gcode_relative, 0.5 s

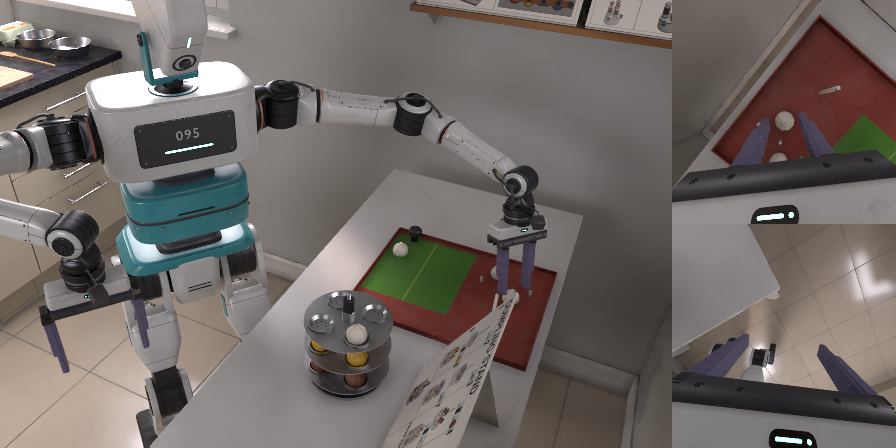R 409 -251 938, 0 0 -100, 1 -100 0, 128. L 487 643 836, 21 -2 -98, -8 -100 0, 54. Base. Camera 1292 -235 1758, -74 37 -56, 44 90 2

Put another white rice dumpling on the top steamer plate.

T2 G91 G1 X0.0 Y1.1 Z-27.8
